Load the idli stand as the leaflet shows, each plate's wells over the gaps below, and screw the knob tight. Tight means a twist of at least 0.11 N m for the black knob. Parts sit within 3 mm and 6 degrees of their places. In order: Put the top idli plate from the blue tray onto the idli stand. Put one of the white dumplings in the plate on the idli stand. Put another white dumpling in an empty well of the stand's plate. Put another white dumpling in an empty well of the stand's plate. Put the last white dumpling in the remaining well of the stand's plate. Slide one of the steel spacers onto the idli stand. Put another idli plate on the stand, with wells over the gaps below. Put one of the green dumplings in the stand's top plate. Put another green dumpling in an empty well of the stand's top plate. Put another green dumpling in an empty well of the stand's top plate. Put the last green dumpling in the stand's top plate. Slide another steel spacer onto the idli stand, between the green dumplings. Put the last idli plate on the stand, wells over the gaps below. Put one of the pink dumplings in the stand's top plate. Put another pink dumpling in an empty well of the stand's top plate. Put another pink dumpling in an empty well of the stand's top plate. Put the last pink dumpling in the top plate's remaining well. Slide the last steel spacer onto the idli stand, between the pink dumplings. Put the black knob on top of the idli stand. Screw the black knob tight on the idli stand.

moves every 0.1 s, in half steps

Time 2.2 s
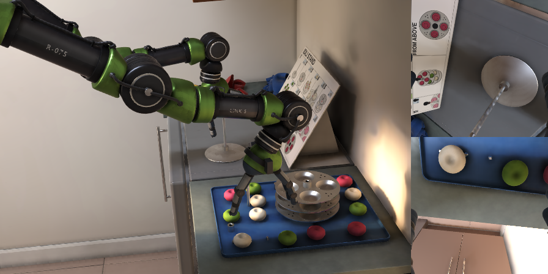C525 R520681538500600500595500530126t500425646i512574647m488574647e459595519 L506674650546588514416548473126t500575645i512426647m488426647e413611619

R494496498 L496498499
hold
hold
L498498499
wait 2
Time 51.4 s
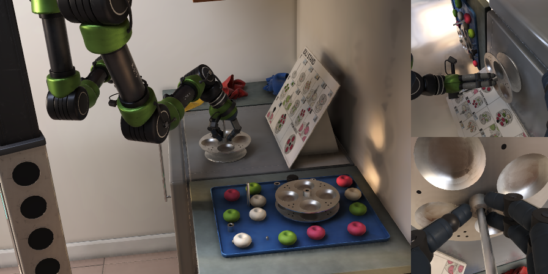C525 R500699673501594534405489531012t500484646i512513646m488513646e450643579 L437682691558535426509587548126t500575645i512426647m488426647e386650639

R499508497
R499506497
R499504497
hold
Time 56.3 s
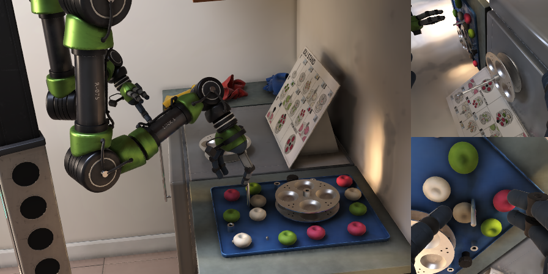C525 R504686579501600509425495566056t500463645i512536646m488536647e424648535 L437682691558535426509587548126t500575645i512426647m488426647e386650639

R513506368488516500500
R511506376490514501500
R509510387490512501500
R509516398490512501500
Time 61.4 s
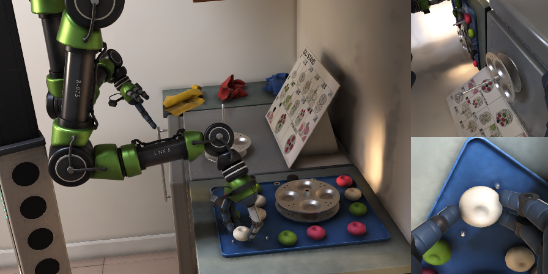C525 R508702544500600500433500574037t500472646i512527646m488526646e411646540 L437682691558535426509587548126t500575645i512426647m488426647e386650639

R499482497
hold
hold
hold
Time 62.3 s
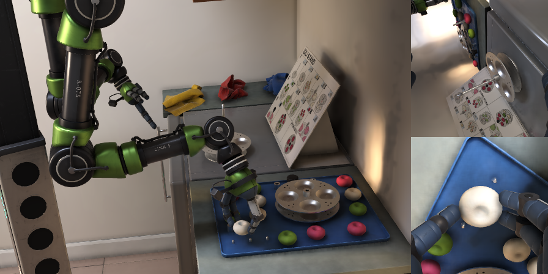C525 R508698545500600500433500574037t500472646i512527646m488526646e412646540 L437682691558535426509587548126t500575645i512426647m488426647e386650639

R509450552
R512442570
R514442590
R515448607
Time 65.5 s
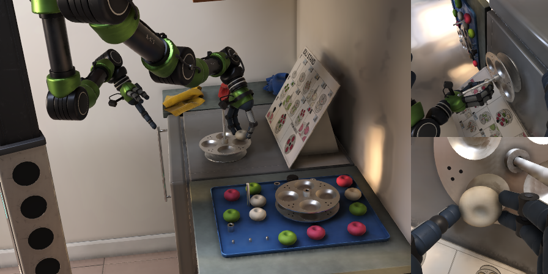C525 R514696673500600500435500576037t500472646i512527646m488526646e468616611 L437682691558535426509587548126t500575645i512426647m488426647e386650639

R491514507
hold
hold
hold
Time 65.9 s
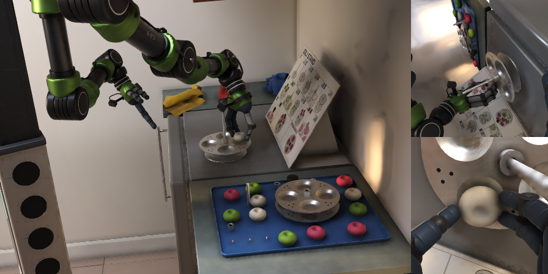C525 R513698674499600500435500576037t500472646i512527646m488526646e468613613 L437682691558535426509587548126t500575645i512426647m488426647e386650639

hold
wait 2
R499498495
hold
R498498492
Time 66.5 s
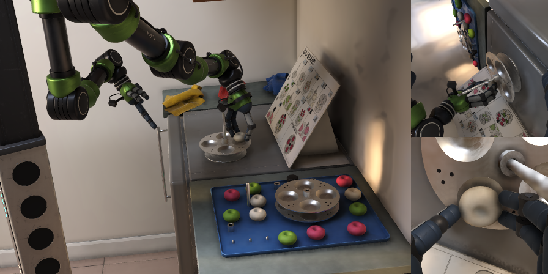C525 R513698674499600500435500576037t500472646i512527646m488526646e468613613 L437682691558535426509587548126t500575645i512426647m488426647e386650639

hold
hold
R499496497
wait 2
R498500499
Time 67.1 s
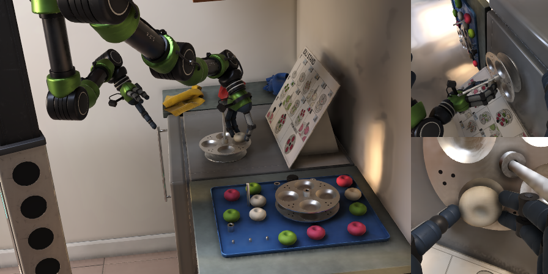C525 R513698674499600500435500576037t500472646i512527646m488526646e468614613 L437682691558535426509587548126t500575645i512426647m488426647e386650639

R498504499
R496508500
R496510500
R497508498
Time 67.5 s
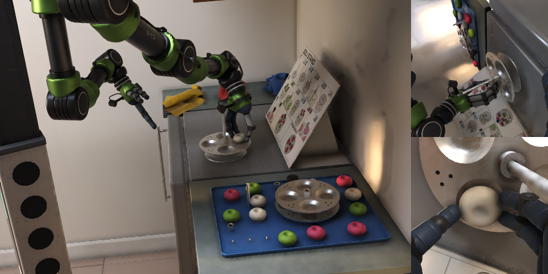C525 R513699674499600500435500576037t500472646i512527646m488526646e468612614 L437682691558535426509587548126t500575645i512426647m488426647e386650639

R497506498
hold
hold
hold
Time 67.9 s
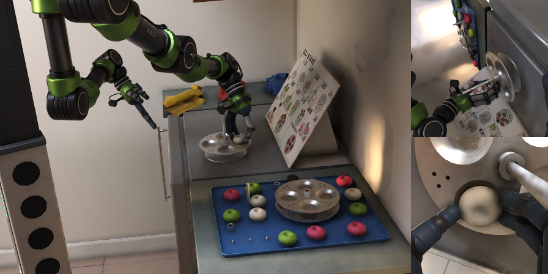C525 R513700674499600500435500576037t500472646i512527646m488526646e469610615 L437682691558535426509587548126t500575645i512426647m488426647e386650639

hold
Rt500503499i500498500m500498500
R500498496t500501500i500499500m500499500
Rt500499500i500501500m500501500
Rt500498500i500502500m500502500
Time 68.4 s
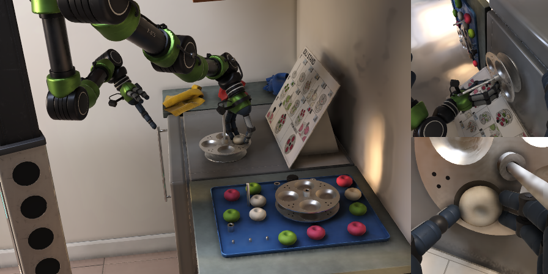C525 R513701674499600500435500576038t500472646i512528647m488526647e469610615 L437682691558535426509587548126t500575645i512426647m488426647e386650639

R499498495t500496500i500504500m500504500
hold
Ri500502500
hold
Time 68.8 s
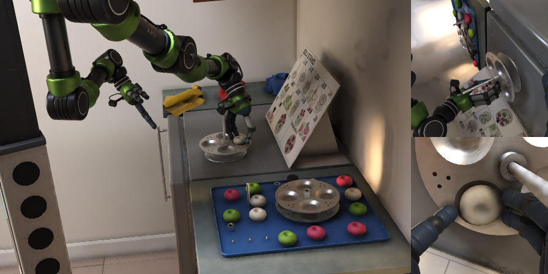C525 R513701674499600500435500576045t500468646i512531647m488530647e469610615 L437682691558535426509587548126t500575645i512426647m488426647e386650639

Rt500496500i500503500m500504500
hold
Rt500497500
hold
R499496497
R499490497
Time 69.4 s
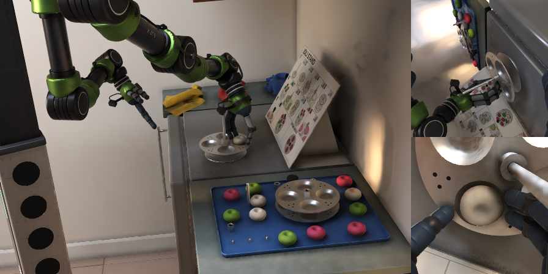C525 R513701674499600500435500576052t500465646i512534647m488533647e469610615 L437682691558535426509587548126t500575645i512426647m488426647e386650639

R499480497
R500464496
R500452496
R500456496
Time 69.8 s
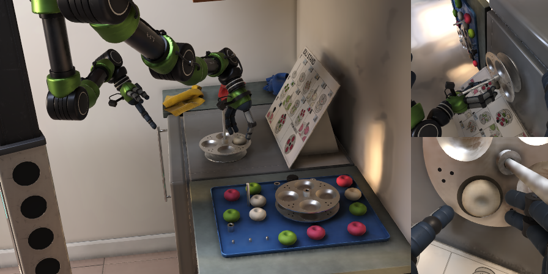C525 R513696674500600500435500576052t500465646i512534647m488533647e467614612 L437682691558535426509587548126t500575645i512426647m488426647e386650639

hold
hold
hold
hold
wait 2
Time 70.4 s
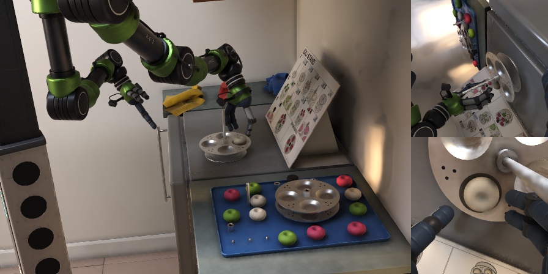C525 R513693674499600500435500576052t500465646i512534647m488533647e467616611 L437682691558535426509587548126t500575645i512426647m488426647e386650639

R500490496
R505482491
R512468484
R520458470i500501500m500501500
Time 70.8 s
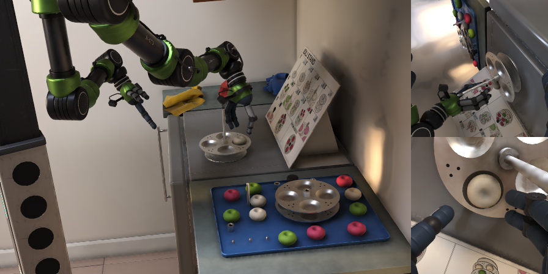C525 R514690673499600500435500576052t500465646i512534647m488533647e467617610 L437682691558535426509587548126t500575645i512426647m488426647e386650639

R531454451500498500500
R543454432t500499500
R546458411498496499500i500501500m500501500
R542460395498496499500
